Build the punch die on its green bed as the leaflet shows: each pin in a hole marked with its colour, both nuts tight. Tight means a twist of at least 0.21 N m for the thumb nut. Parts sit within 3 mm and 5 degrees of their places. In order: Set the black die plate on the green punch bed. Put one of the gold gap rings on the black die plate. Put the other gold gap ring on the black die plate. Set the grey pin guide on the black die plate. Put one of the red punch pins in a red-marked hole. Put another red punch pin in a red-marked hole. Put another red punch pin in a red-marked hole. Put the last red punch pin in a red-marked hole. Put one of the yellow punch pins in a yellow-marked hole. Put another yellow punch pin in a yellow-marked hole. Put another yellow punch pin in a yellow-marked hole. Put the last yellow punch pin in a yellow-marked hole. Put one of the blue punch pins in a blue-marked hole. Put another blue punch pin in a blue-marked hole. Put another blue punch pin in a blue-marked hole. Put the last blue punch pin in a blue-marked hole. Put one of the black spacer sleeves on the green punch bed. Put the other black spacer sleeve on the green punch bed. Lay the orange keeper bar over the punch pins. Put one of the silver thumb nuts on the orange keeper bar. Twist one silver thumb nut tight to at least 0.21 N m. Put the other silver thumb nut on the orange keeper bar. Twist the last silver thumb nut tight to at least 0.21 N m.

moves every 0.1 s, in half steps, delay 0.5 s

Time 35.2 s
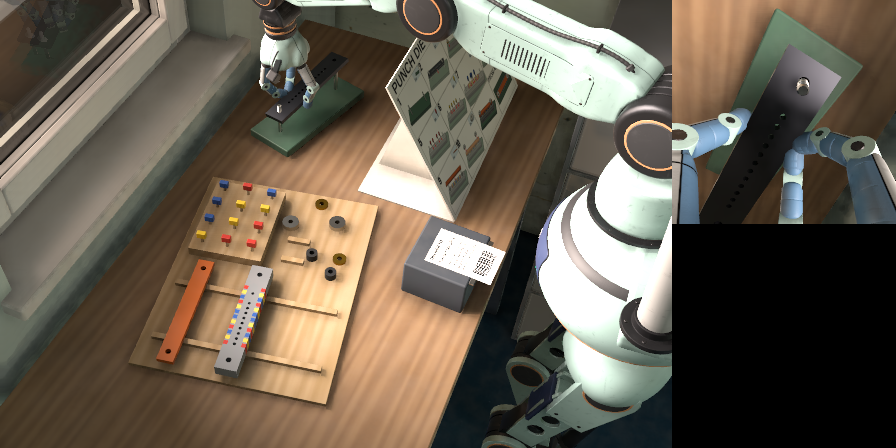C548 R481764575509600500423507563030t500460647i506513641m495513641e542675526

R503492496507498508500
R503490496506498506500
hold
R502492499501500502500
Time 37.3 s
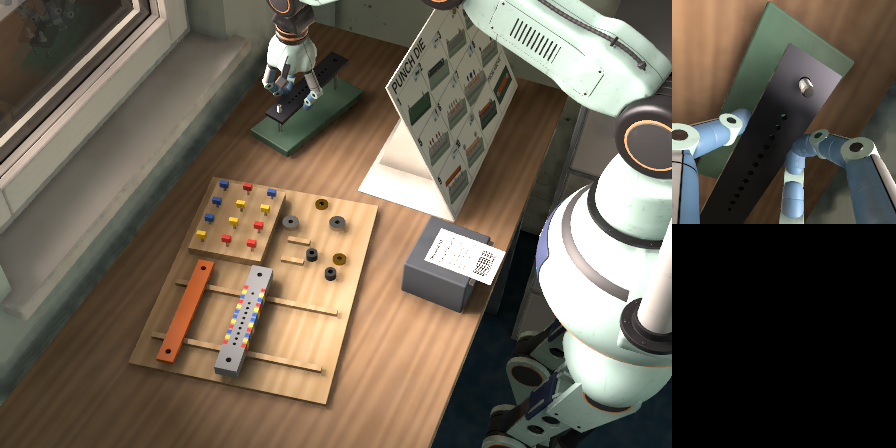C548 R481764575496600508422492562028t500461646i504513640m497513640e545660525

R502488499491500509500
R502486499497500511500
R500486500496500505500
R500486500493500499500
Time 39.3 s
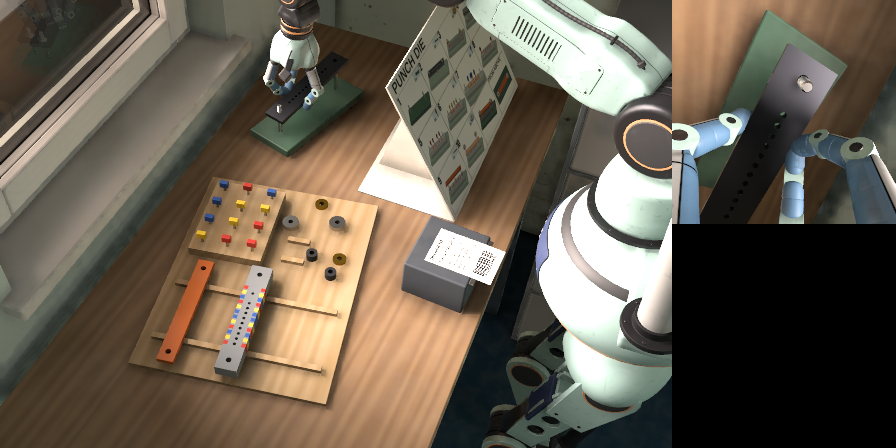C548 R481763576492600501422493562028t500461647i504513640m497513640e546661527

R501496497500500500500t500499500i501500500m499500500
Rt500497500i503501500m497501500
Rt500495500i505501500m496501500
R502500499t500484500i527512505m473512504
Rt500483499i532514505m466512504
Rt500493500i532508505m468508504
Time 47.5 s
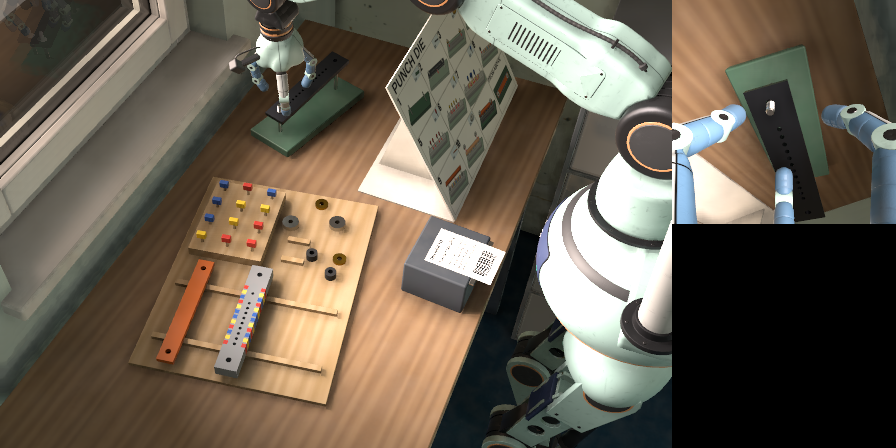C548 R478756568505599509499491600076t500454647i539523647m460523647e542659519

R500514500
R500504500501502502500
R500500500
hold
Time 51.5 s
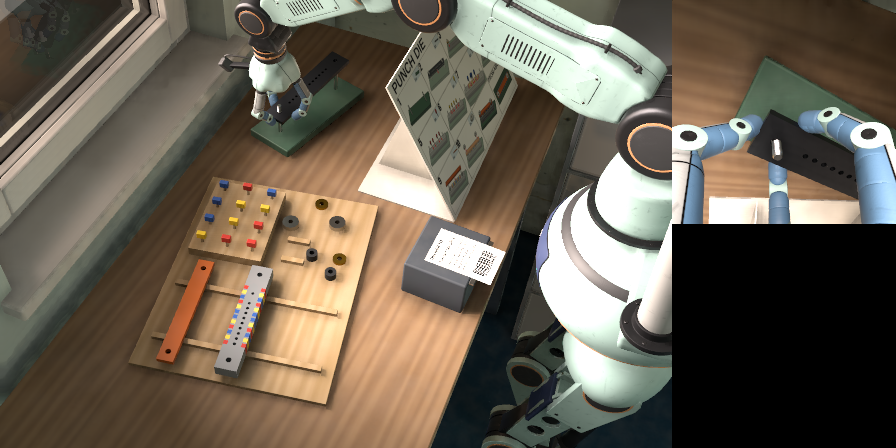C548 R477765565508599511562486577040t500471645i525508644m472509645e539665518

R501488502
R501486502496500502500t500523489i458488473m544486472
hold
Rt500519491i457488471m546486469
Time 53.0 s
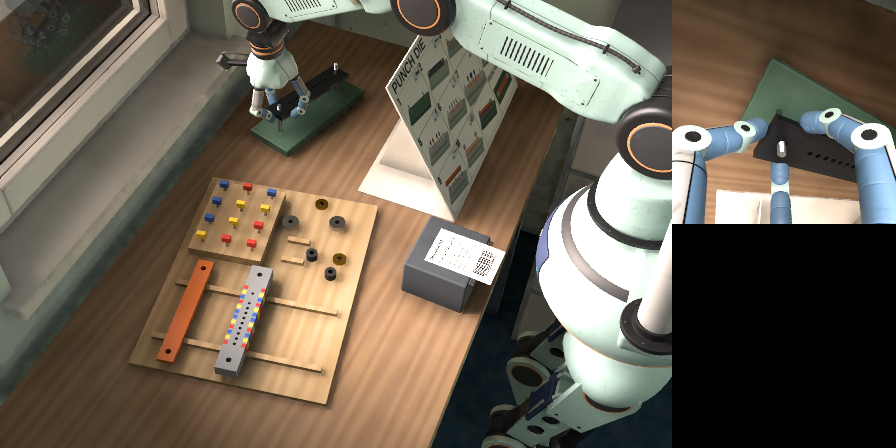C548 R476763564509599506563490577038t500476643i525510645m472511646e539667518

R501500502500500500500t500505499i466498484
R501498502t500516493i473488486m531486484
hold
Rt500515493i471488485
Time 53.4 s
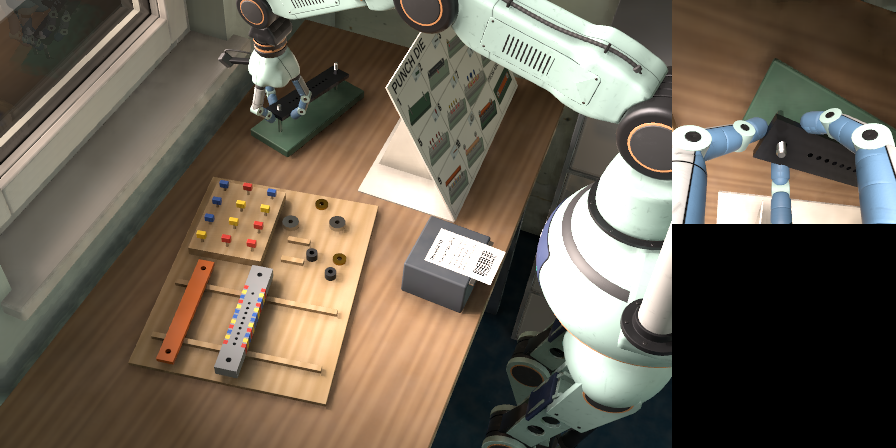C548 R476764564505600502563495578038t500475644i525510645m472512646e539667520

Rm531488484
Ri471490486
R502500504498500501500t500518491i468489483m535487482
R502502504497500504500t500523487i463485476m540484475
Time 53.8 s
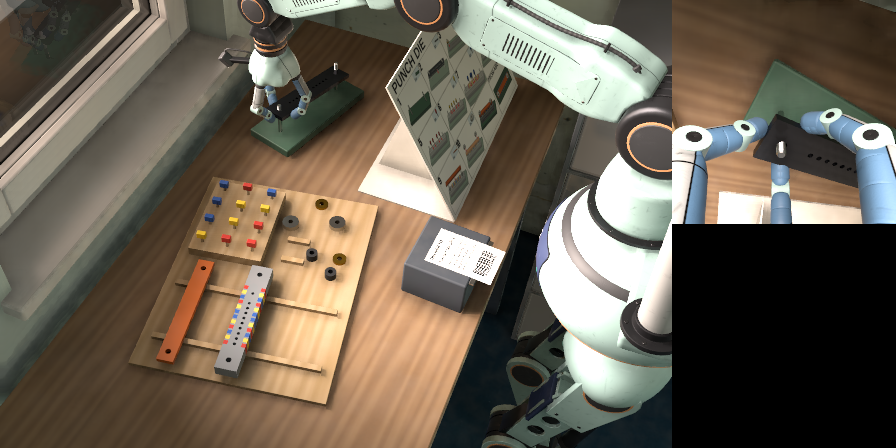C548 R476764564505600502563495577039t500476644i525510645m472512646e540666520

R502504504498500505500t500524486i462485475m541483474
R502506504496500502500t500524487
R502508504495500498500i462486476m541484474
R502508504496500502500t500522488m541485474
R504510503499500507500
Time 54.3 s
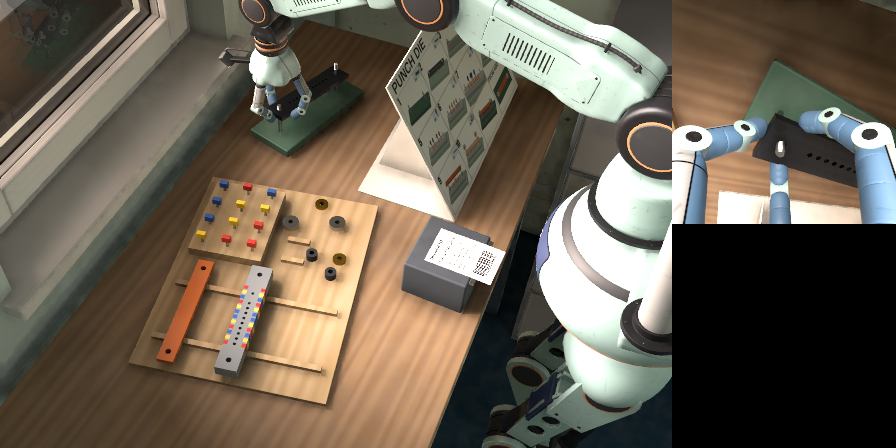C548 R476763564505600502563496577038t500475644i525509645m472510646e540666520

R502510504497500504500
R502510504494500497500i462488477m542488475
R502512504497500499500
R499496507503502505500t500519490i470489480m535487477
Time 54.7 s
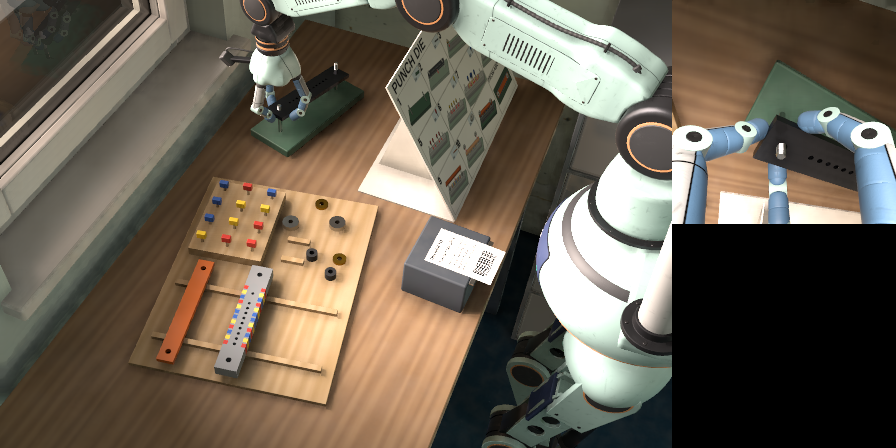C548 R476764564503600499563499578036t500477643i525507644m472508645e540667521

R502488504t500515493i476491486m526490483
R502490504500500500500m525491484
R502494504
R502500504i475492483
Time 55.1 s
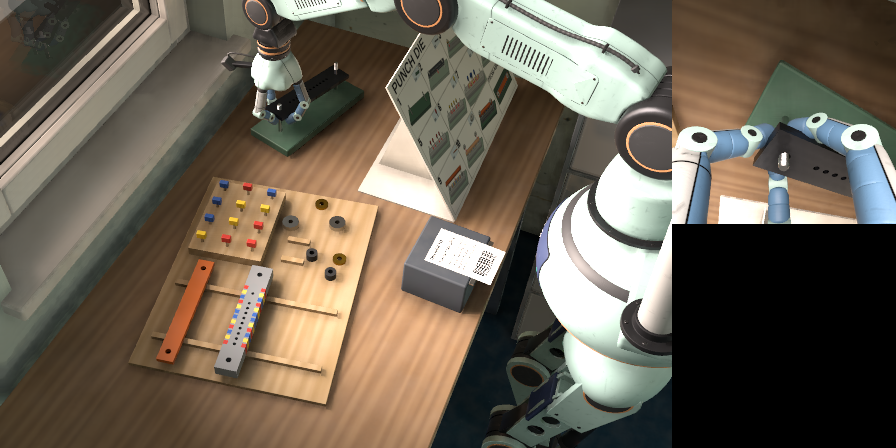C548 R476768563503600496563501578008t500488638i510501637m486502640e540669522

R504504503m526492482
R504510503
R504514503i476493483
R504518503m525493483
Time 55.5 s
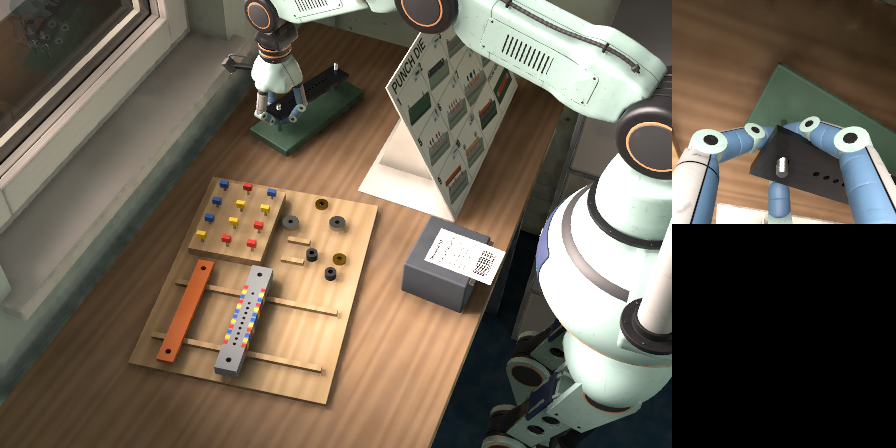C548 R476768564501600498563501577004t500490640i510499638m490500639e540668522

R504522503
R504526503
R504530503
R504528503t500511494m525494483
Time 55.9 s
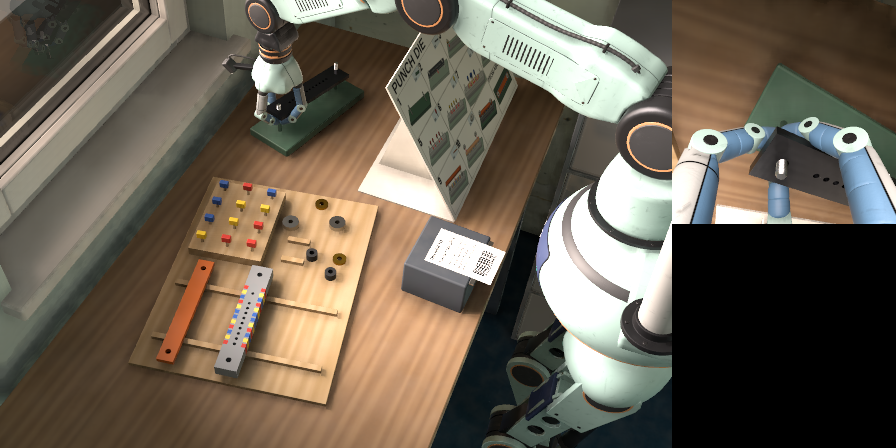C548 R475769564500600498563501577003t500490639i509499638m490499638e540669522

R506518506t500518493i473492483m527493484
Ri473492482m527493482
Rt500520490i471491480m529492480
R507508505t500496505i507512507m498510507
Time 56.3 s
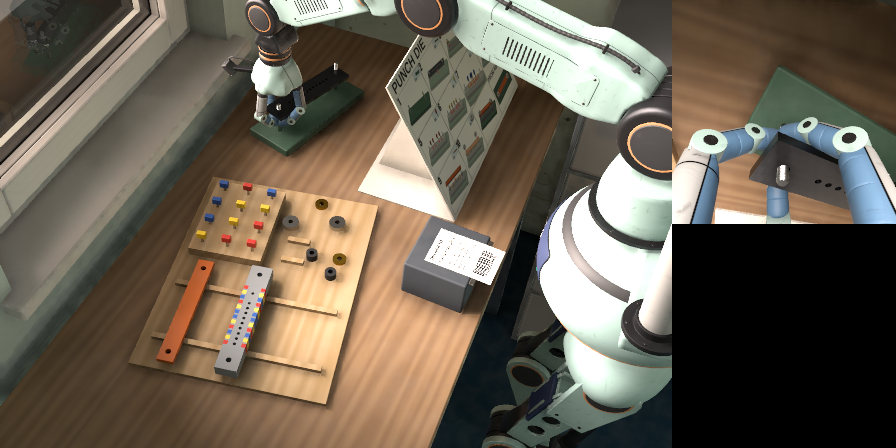C548 R475771563500600498563501577001t500492637i507496637m493496637e540670522

Rm499510507
R501500502500500500500m501509505
Rt500511496i489498495m511500494
Rt500525486i473485481m525486478
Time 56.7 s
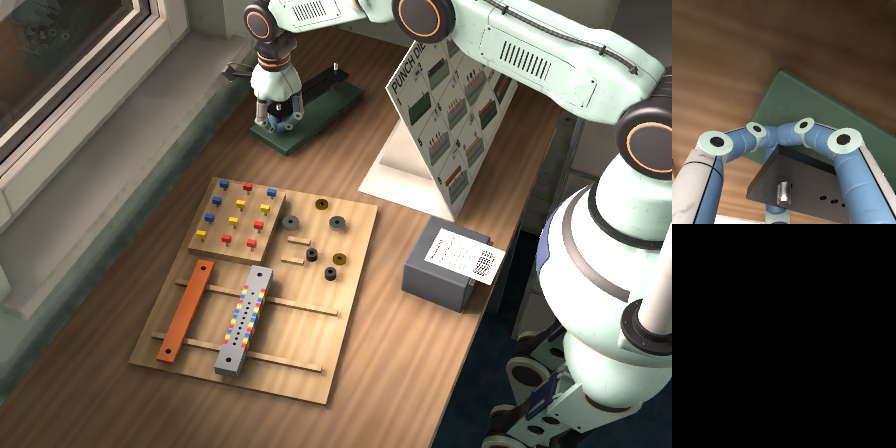C548 R475773563501600498563501577001t500491641i507497640m493495639e540673522

Rt500533477i464479467m535482465
Ri469482471
hold
Rt500529479
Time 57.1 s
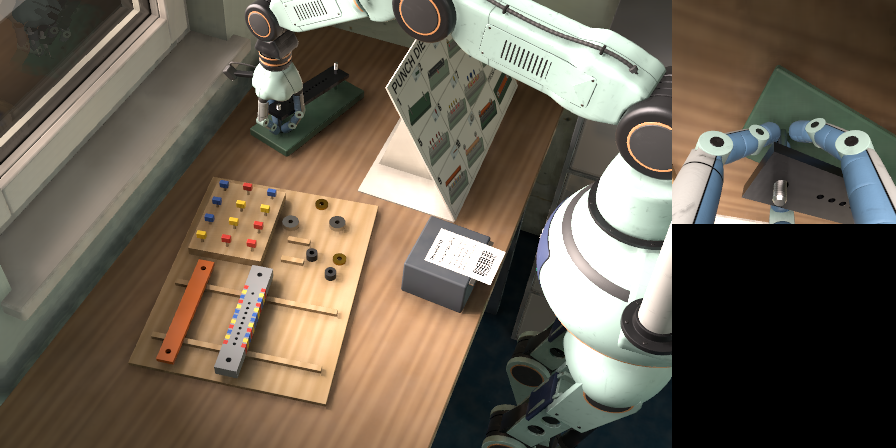C548 R476773564501600498563501577009t500487646i513507646m490502647e540672522

R500500500
hold
hold
hold
R500500500
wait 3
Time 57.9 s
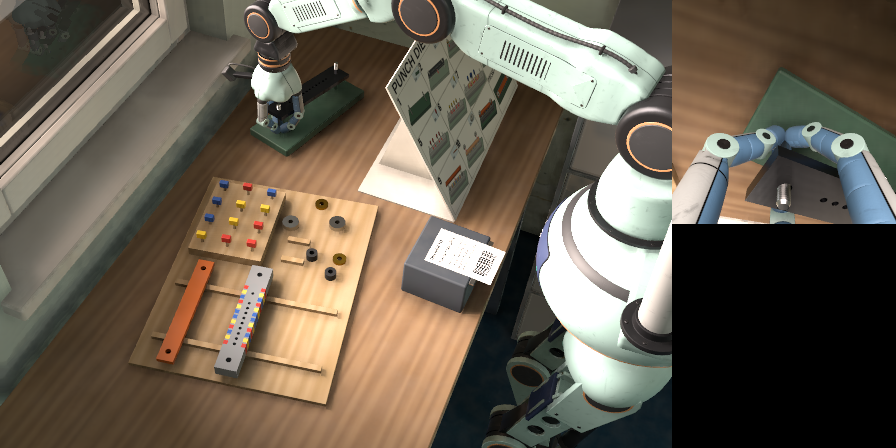C548 R475773563501600498563501577001t500493645i507506643m491502645e540673522

Rt499527480i470481472m533484469
Rt500514492i484490489m518492488
Rt500499500i499500500m500500501
Rt500498500i502501500m498501500
Rt500496500i503502500m497502500
Rt500487500i511506501m490507500
Rt500471500i526514502m477515500
Rt500464500i533517502m471519501
Rt500463498i525513501m476515500
Rt500484500i520510500m487508500
Rt500498501i514508500
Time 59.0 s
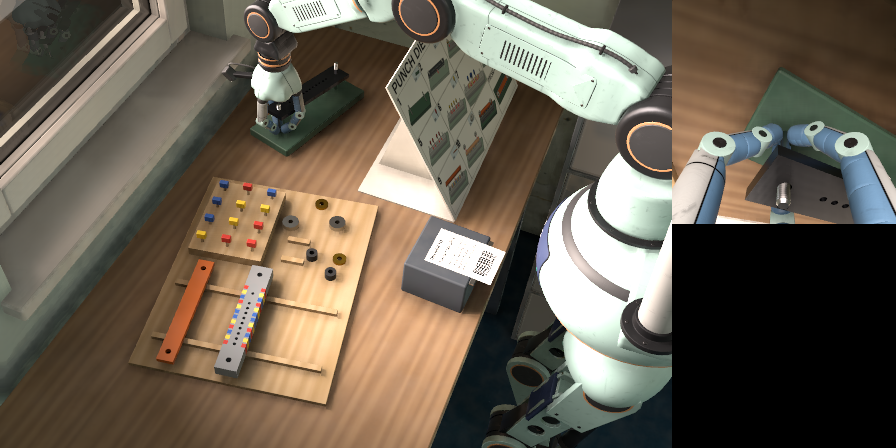C548 R475773563501600498563501577008t500489645i510507644m488504645e540673522

Ri511506500
hold
Rt500502500
Rt500501500i502501501
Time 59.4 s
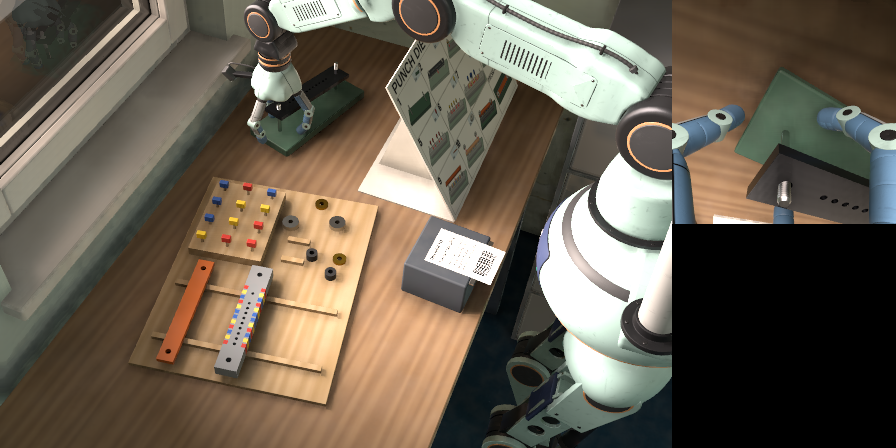C548 R475773563501600498563501577077t500449645i537522646m461522646e540672522

Ri501501501
Ri500500501
Ri499499501
Ri498499501
Ri497499501
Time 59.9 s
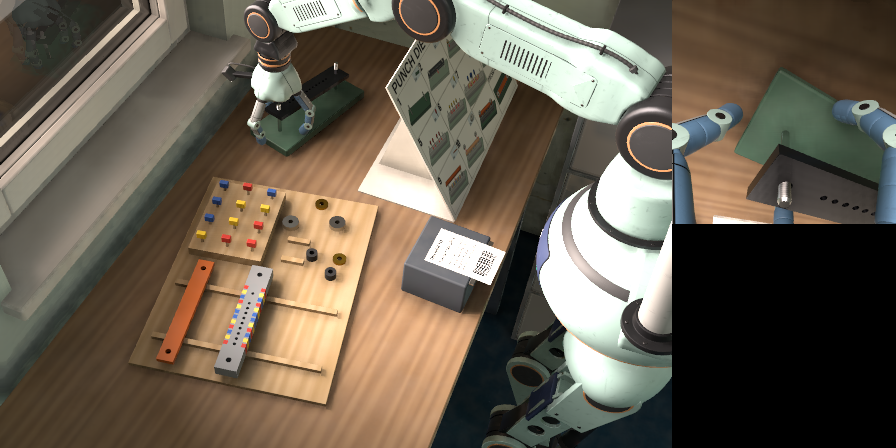C548 R475773563501600498563501577084t500452647i547527646m458523646e540672522

R503492501i496498501
R506474503i496498501
R506446506497498499500i496498500
R504424503499494498500
R505432504500470500500
R507462508499438503500
R509484513499420503500
R513496516499412503500
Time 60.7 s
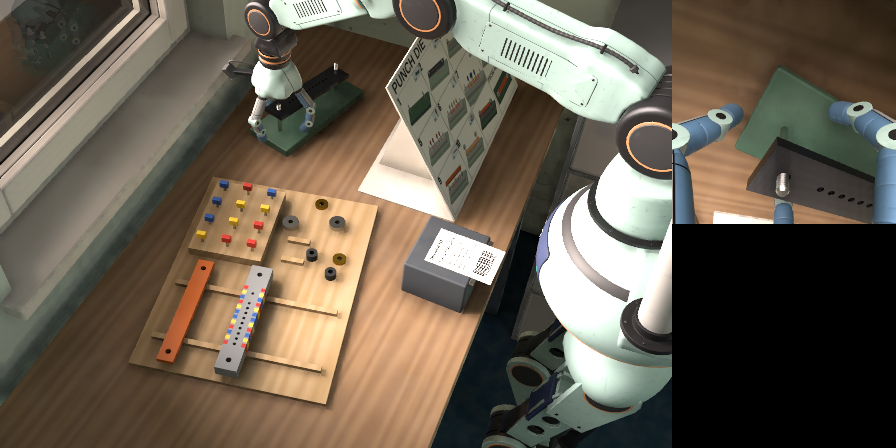C548 R475772564501600498563501577082t500452647i544526647m458523646e540670522

R512502514499418503500
R510506510501430502500
R507508508501444502500
R503510505501458502500
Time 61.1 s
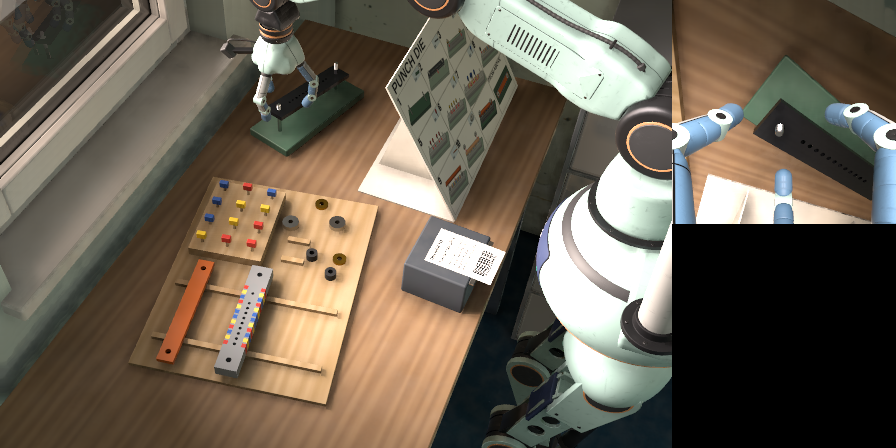C548 R477758565500600498544501590080t500452647i542524647m458523646e542661521

R501508502500474500500
hold
R500502500500498500500
hold
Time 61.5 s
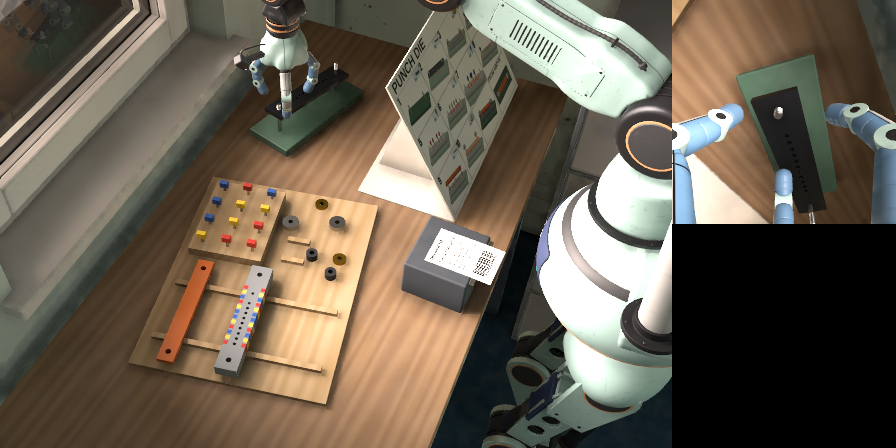C548 R479758568500600499485501599080t500452647i542524647m458523646e544659523

hold
hold
Rt500505500i496497500m505498500
hold
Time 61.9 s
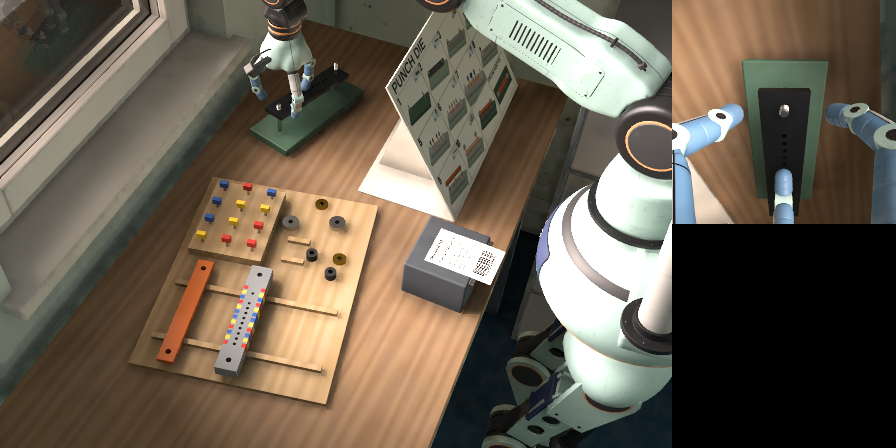C548 R480759569500600499464501593080t500452647i542524647m458523646e544660523

Rt500505500i496497500
Rt500505500i496497500m504498500
Rt500505500i495498500m504498500
Rt500505500i495498500m504498500
Rt500505500i495498500m504498500
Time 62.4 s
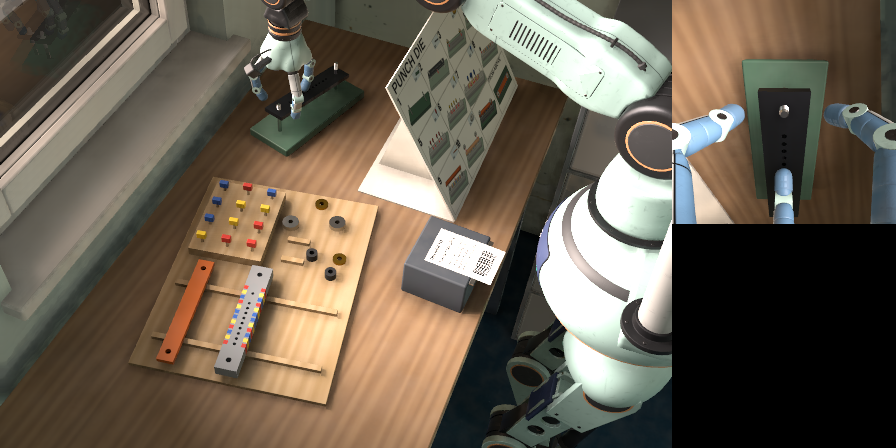C548 R480759569500600499464501593076t500454647i540523647m460523646e544660523

Rt500505500i495497500m504497500
Rt500505500i495497500m504497500
Rt500505500i495497500m504497500
Rt500505500i495497500m504498500
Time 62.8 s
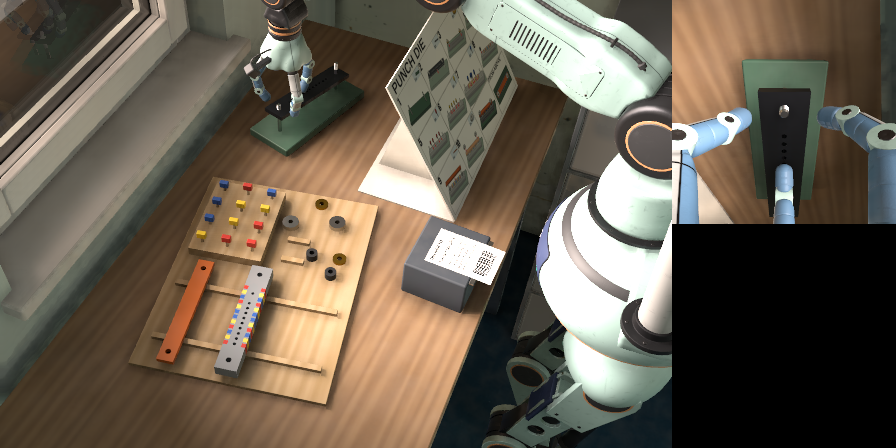C548 R480759569500600499464501593066t500460647i536520647m464521646e544660523

Rt500505500i495497500m504498500
Rt500505500i495497500m504498500
Rt500505500i495497500m504498500
Rt500505500i499499499m504498500
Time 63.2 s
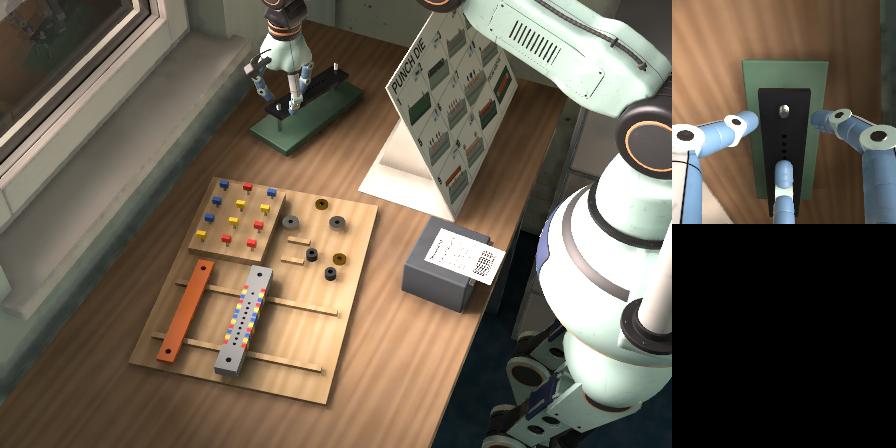C548 R480759569500600499464501593053t500466647i530517647m469517646e544660523

Rt500505500m504498500
Rt500499500m504498500
Ri500499500m504498500
Rm504498500
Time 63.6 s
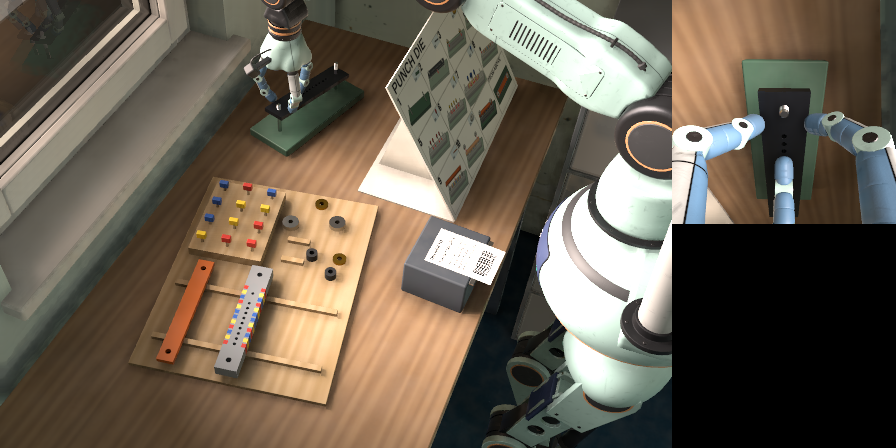C548 R480759569500600499464501593041t500473647i525515647m474515646e544660523

Ri500499500m504498500
Rm504498500
Rm504497500
Rm504497500
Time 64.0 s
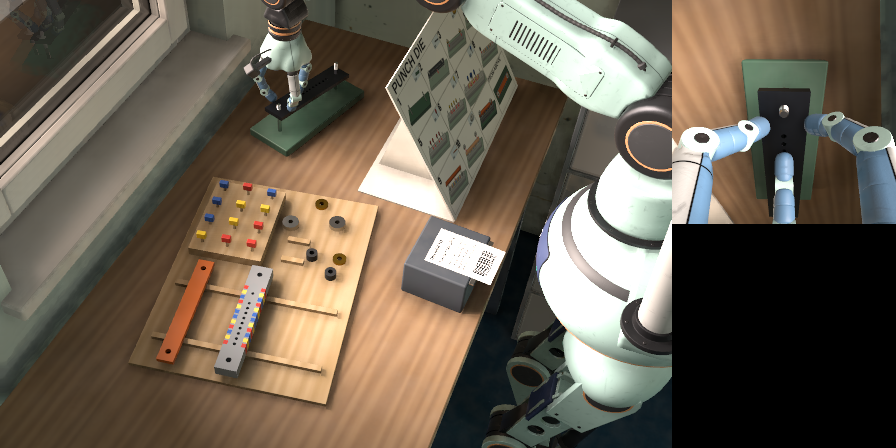C548 R480759569500600499465501593036t500476647i525515647m478513646e544660523

Rm504497500
Rm504498500
Rm504498500
Rm504498500
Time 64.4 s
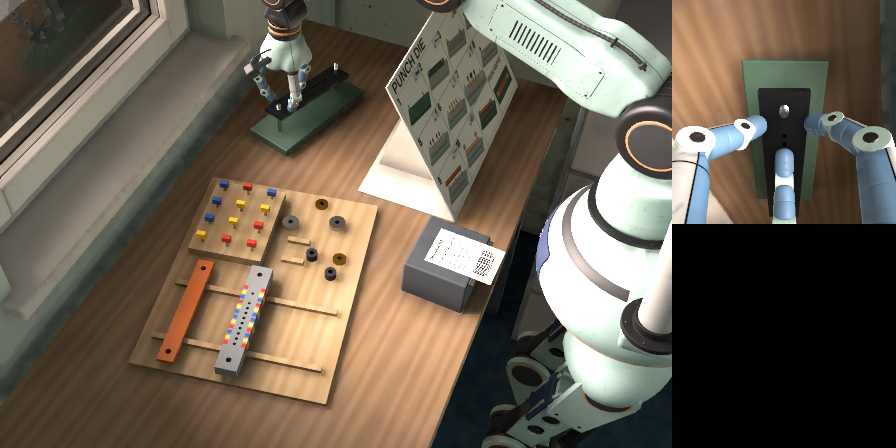C548 R480759569500600499465501593034t500474647i525515647m483510646e544660523

Rm504497500
Rm504497500
Rm505497500
Rm505498500
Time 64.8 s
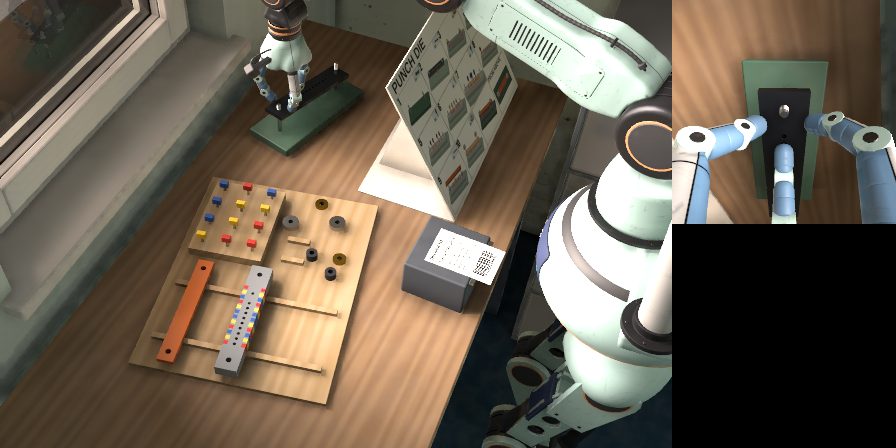C548 R480759569500600499464501593031t500474647i525515647m487507647e544660523

Rt500502500i498498499m502499499
Rt500512496i485491494m513493491
R500498500t500514494i482489491m514492488
R500492496t500507497i486492495m504498495
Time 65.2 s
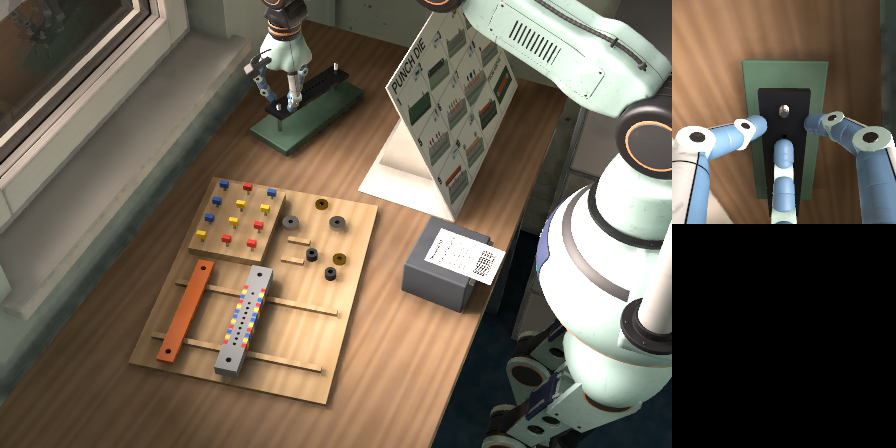C548 R480759569500600499464501593027t500474647i525515647m491504647e544660523

R501490493502500499500t500495502i496496499m484509505
R498490496t500489504i509505505m473515508
Ri510505504
Rm486508503
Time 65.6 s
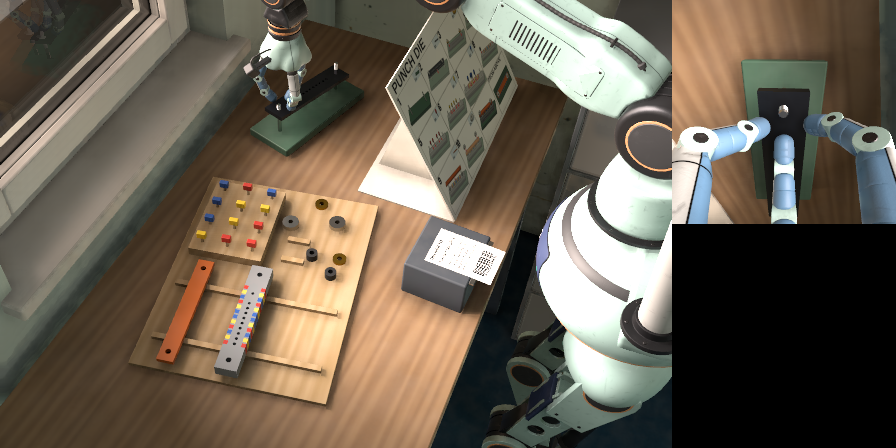C548 R479759569499600499465501593015t500481645i523514646m500500643e544660523

hold
hold
hold
Rt500505500i496498500m504498500
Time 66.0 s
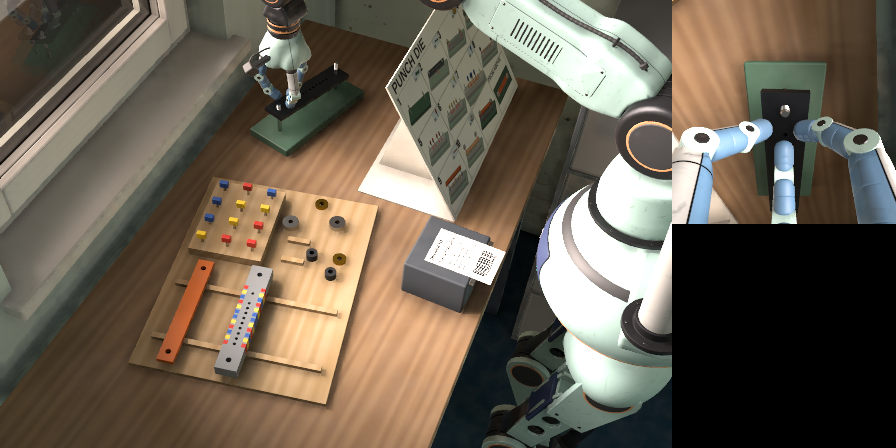C548 R479757568500600500465500593023t500477646i518511645m487507645e544659522

hold
Ri496497500
Rt500505500i496497500m504497500
Ri496497500m504497500
Rt500505500i496498500m504497500
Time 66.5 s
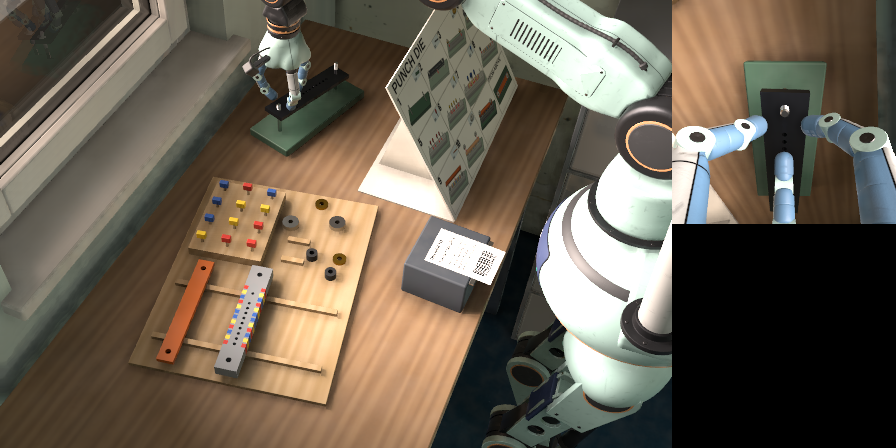C548 R479758568500600500465500594035t500474646i522513646m478513647e544659522

Rt500505500i496498500m505498500
Rt500505500i496498500m505498500
Rt500505500i496498500m505498500
Rt500505500i496497500m505497500
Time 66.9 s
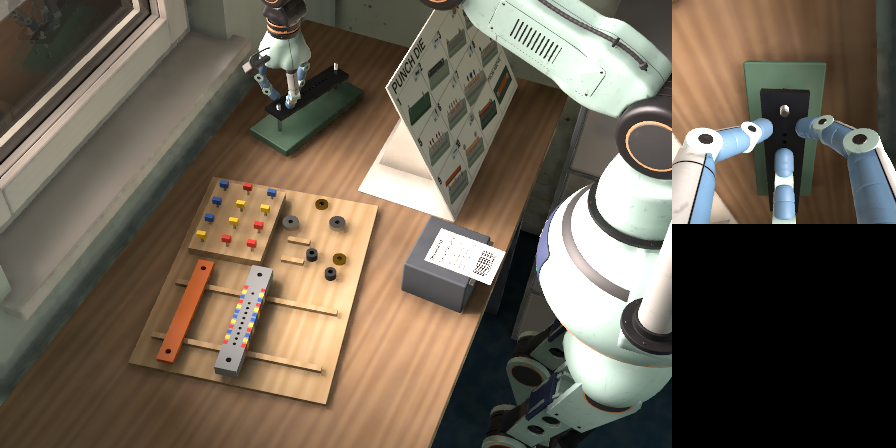C548 R479758568500600500465500594023t500481646i518510647m483510647e544659522

Rt500505500i495497500m505497500
Rt500505500i495497500m505497500
Rt500505500i495497500m505497500
Ri495497500
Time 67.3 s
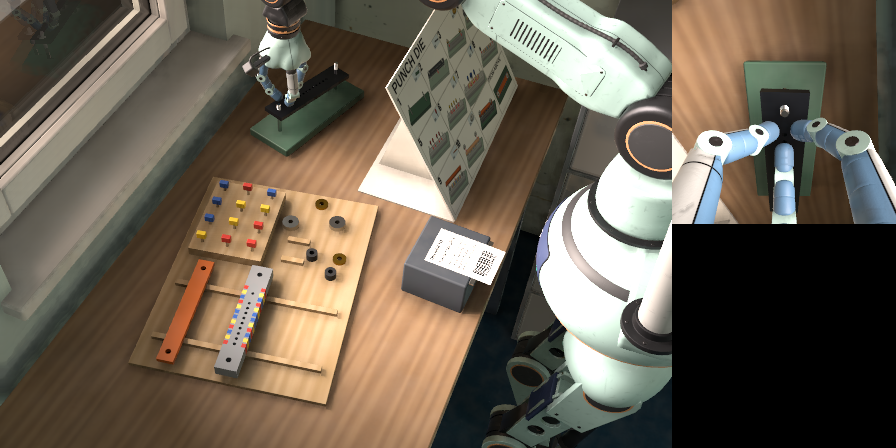C548 R479758568500600500465500594012t500487646i513508647m488507647e544659522

Rt500506497i493496496m508495495
Rt500517490i479488485m522487484
Rt500528481i467481470m533480469
Rt500533474i462478460m538477459
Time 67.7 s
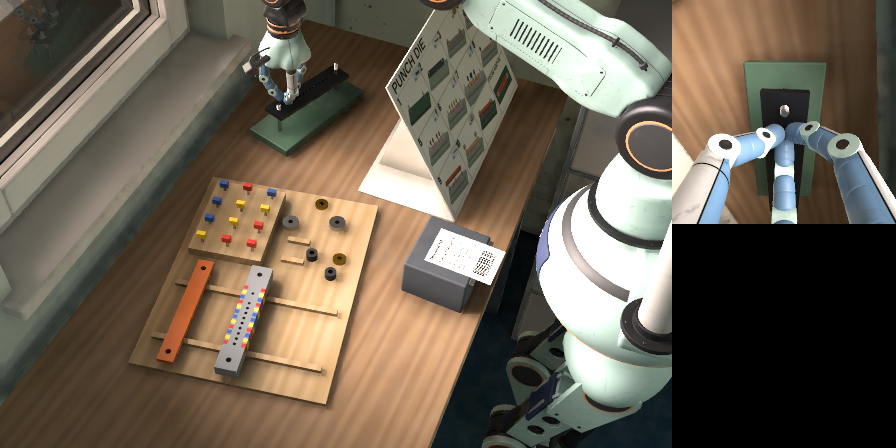C548 R479758568500600500465500594002t500492647i509505647m493505647e544659522

Rt500532475
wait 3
R500504500
R500510500
R500512500
R498510501
R498510501
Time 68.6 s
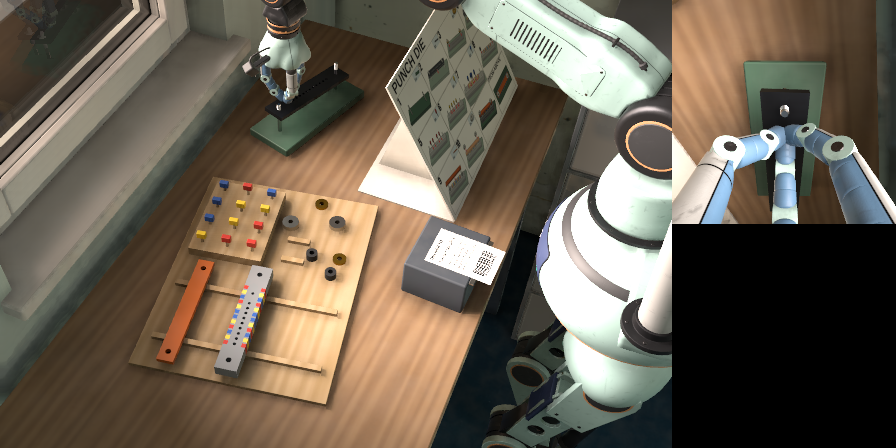C548 R479758568500600500465500594000t500495646i506503646m496504647e544659522

R500510500i463479461
R500510500
R500510500
R500510500
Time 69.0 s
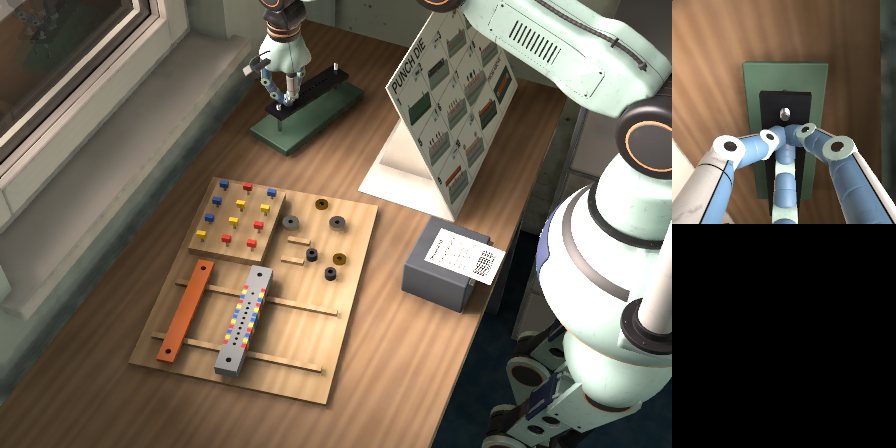C548 R479759568500600500465500594000t500495646i506503646m496504647e543660523

R500508500
R500508500
R500510500
R500510500
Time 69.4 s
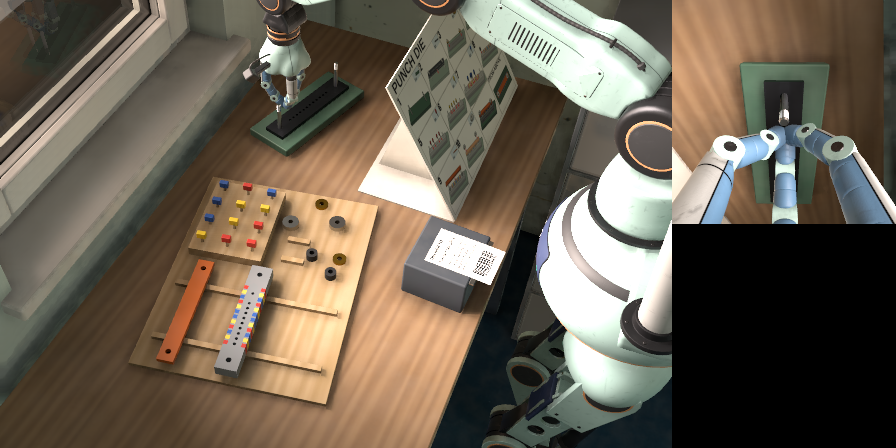C548 R479762568500600500465500594000t500495646i505503646m496504647e543661523

R500510500
R502510499
R502512499
R500512500
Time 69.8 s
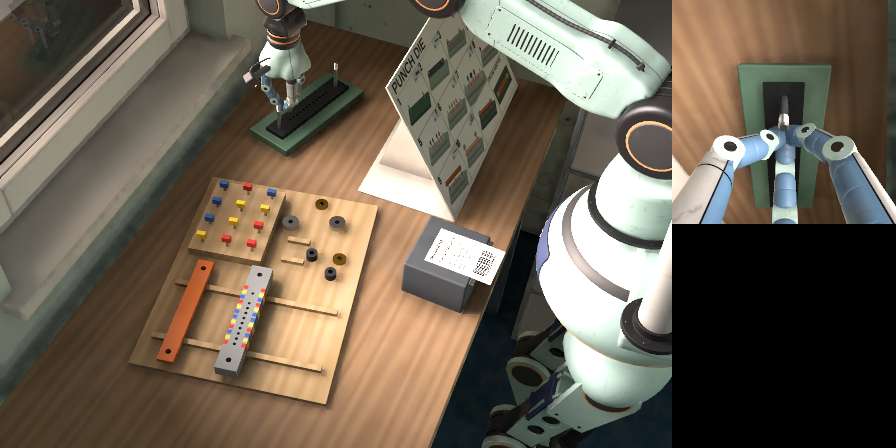C548 R479764568500600500465500594000t500495646i505503646m496504647e543663523

R500512500
R500512500
R500510500
R498510501
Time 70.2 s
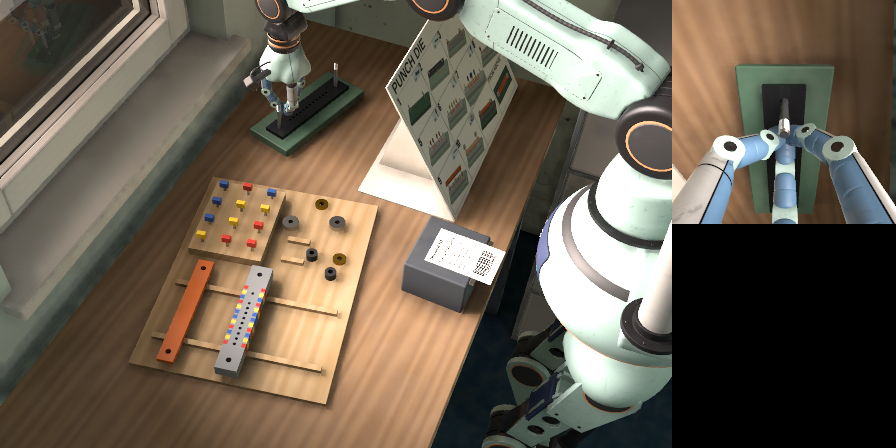C548 R479766568500600500465500594000t500495646i505503646m496504647e543664523

R500512500
R500512500
R500510500
R500510500
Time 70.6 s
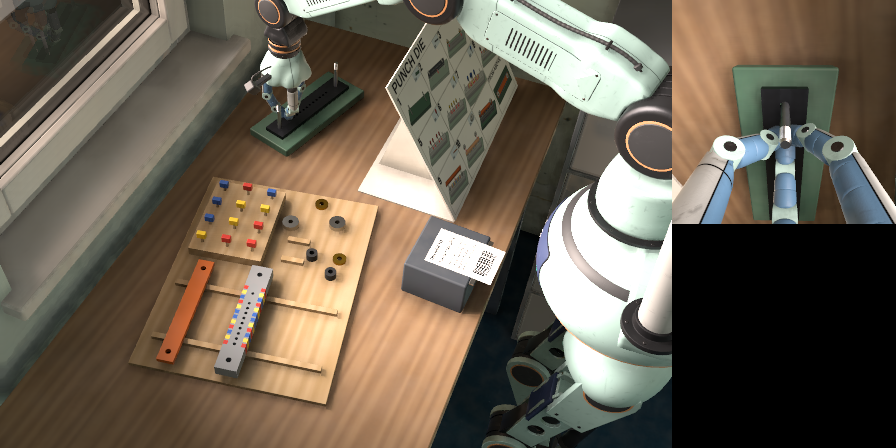C548 R479768568500600500465500594000t500495646i505503646m496504647e542666523

R500508500
hold
hold
R500482500t500527479i467481467m534479466
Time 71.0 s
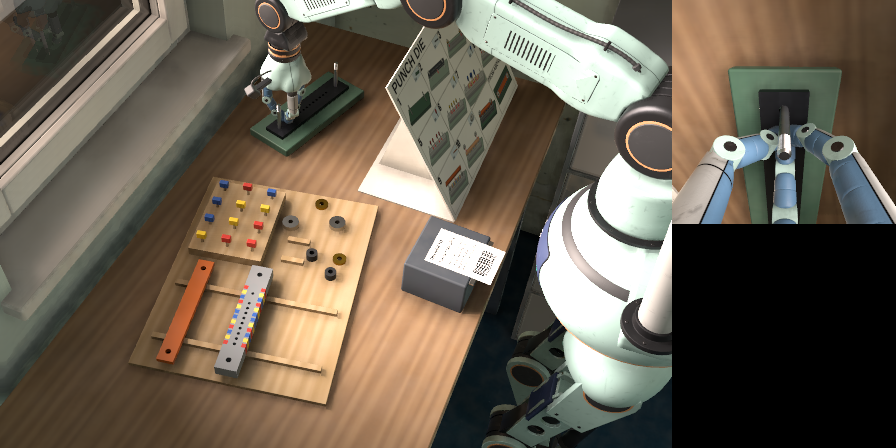C548 R479771568500600500465500594000t500495646i505503646m496504647e542667524

R499452498t500510491i484491485m516490485
R493418499t500488499i507504498m492503498
R489402492500496500500t500481501i516510501m483509500
R492414459499492498500t500482502i515510502
R500438420499488498500i512507502
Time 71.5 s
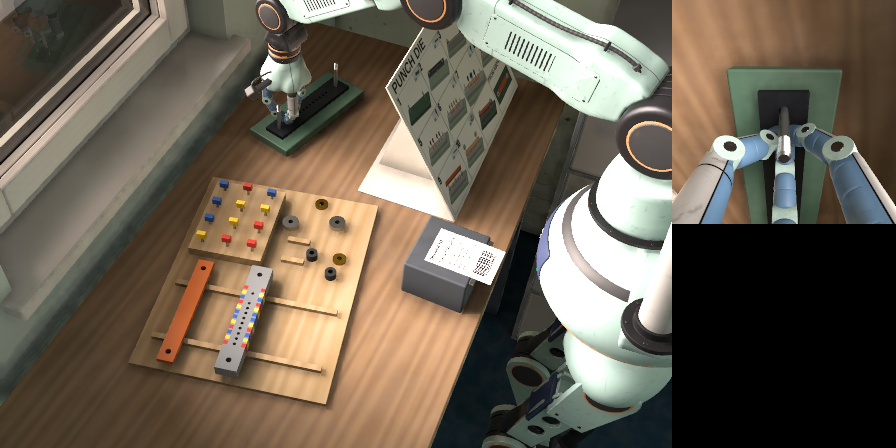C548 R479771568500600500465500594000t500495646i505503646m496504647e542668524

R516470396500486500500
R530498384500484500500m498501500
R540522388499484498500
R541534391499484498500
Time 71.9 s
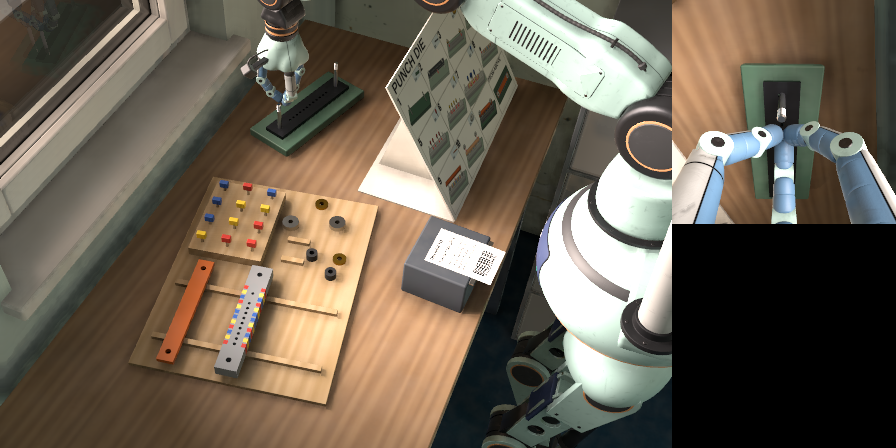C548 R478756567499600500463499593008t500486645i510506644m490506645e543658522

R545548398499484498500
R546558409497484499500
R544564426497488499500
R538562448500490500500
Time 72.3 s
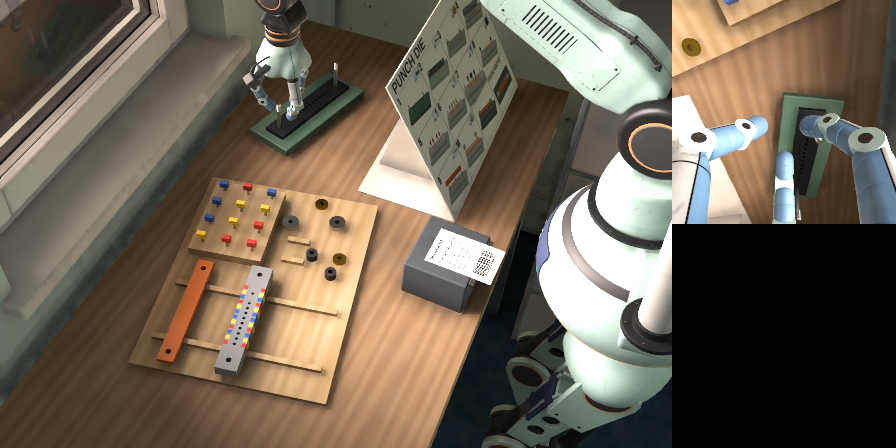C548 R480748550499600501456499590034t500475647i522512646m479512647e545640511

R528554467500492500500
R520542482
R510522493
R504506498
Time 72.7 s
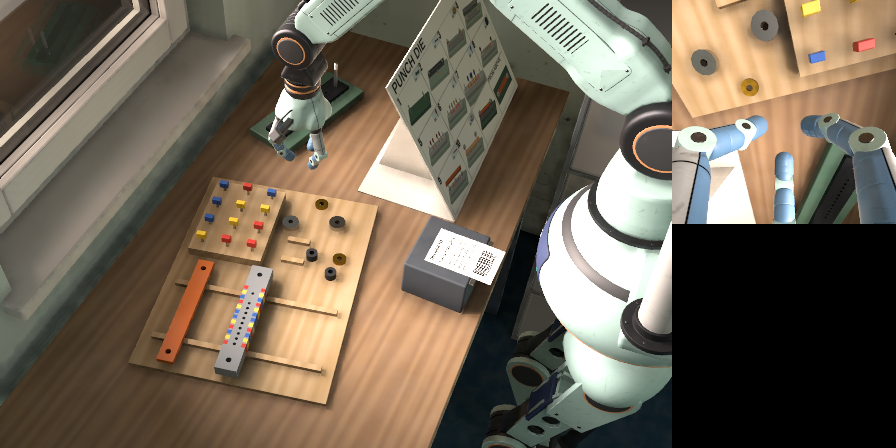C548 R491759525500600500444500583034t500475647i522513646m478513646e546633501

hold
R500500500
R500502500
R499510503
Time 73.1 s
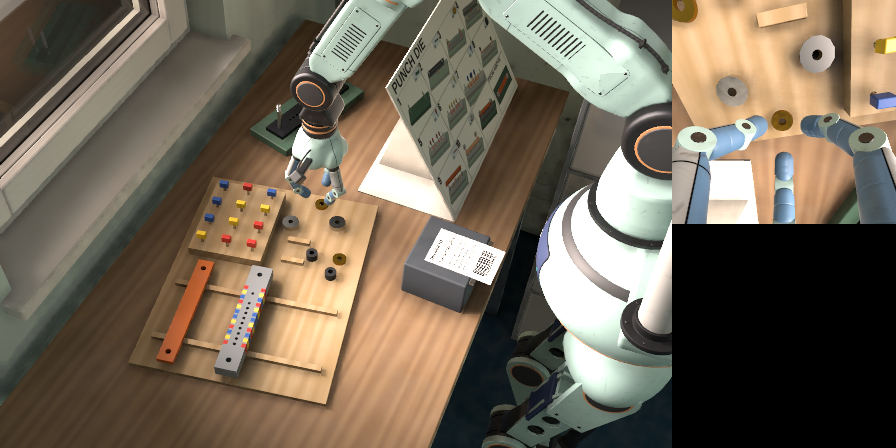C548 R497770517500600500439500579034t500475647i522513646m478513646e543636499

R497518504
R497520504
R498518501
R500514500
R500510500
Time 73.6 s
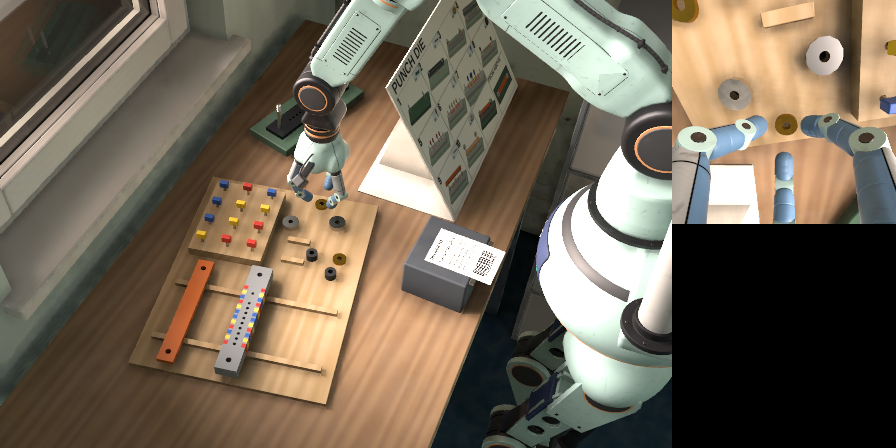C548 R498772516500600500439500579034t500475647i522513646m478513646e542637499

hold
R500502500
hold
hold
